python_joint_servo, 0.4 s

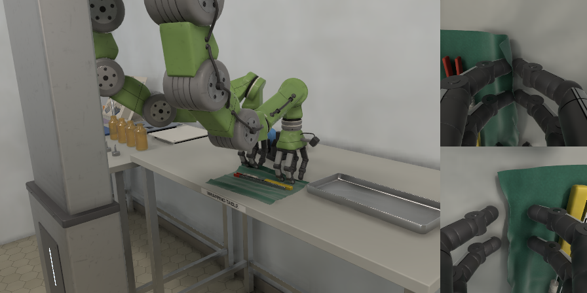R joints -17 8 28 68 133 130 -39, 519 -68 896, 0 0 -100, -99 -15 0, 28, tips 18 -22 147, 18 22 147, -18 22 147, -18 -22 147. L joints -16 -4 45 62 133 130 -24, 499 79 909, 0 0 -100, 99 11 0, 0, tips 19 5 148, 18 -9 148, -18 -6 146, -18 7 149. Torso joints 809. Base. Camera -350 -847 1321, 59 76 -27, 78 -62 -4
right.servo_j([-0.288, 0.131, 0.491, 1.185, 2.323, 2.264, -0.682])
right.gripper.move(0.028)
right.move_thumb(0.018, -0.022, 0.147)
right.move_index(0.018, 0.022, 0.147)
right.move_middle(-0.018, 0.022, 0.147)
right.move_ring(-0.018, -0.022, 0.147)
left.servo_j([-0.279, -0.067, 0.790, 1.086, 2.323, 2.264, -0.424])
left.gripper.move(0.000)
left.move_thumb(0.019, 0.005, 0.148)
left.move_index(0.018, -0.009, 0.148)
left.move_middle(-0.018, -0.006, 0.146)
left.move_ring(-0.018, 0.007, 0.149)
torso.move(0.809)
base.move(0.000, 0.000, 0.000)

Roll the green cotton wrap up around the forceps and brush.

right.servo_j([-0.288, 0.136, 0.481, 1.181, 2.332, 2.250, -0.673])
left.servo_j([-0.279, -0.065, 0.789, 1.084, 2.322, 2.264, -0.423])
left.move_thumb(0.019, -0.015, 0.138)
left.move_index(0.018, 0.018, 0.133)
left.move_middle(-0.018, 0.017, 0.134)
left.move_ring(-0.018, -0.022, 0.132)
